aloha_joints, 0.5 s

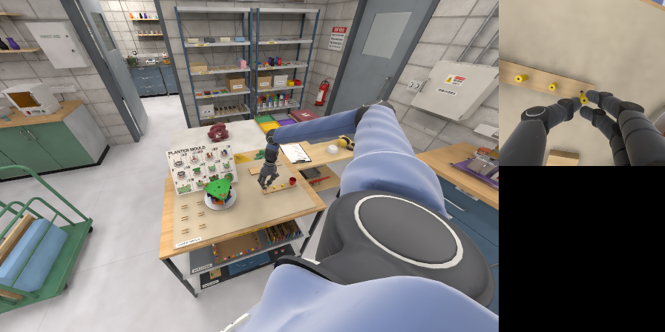R joints 83 75 -111 95 -60 -1 30, 612 -650 931, 1 6 -100, 19 98 6, 0, tips 0 -11 176, 15 16 178, -15 7 176. Torso joints 923. Base. Camera 119 -67 1748, 57 -50 -65, -66 -75 0
[1.446, 1.317, -1.937, 1.663, -1.053, -0.026, 0.521, 0.00, 0.000, -0.011, 0.176, 0.015, 0.016, 0.178, -0.015, 0.007, 0.176, 0.923, 0.000, 0.000, 0.000]

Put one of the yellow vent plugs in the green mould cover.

[1.482, 1.284, -1.922, 1.694, -1.100, -0.017, 0.586, 0.00, 0.000, -0.008, 0.175, 0.015, 0.009, 0.176, -0.015, 0.008, 0.177, 0.921, 0.000, 0.000, 0.000]
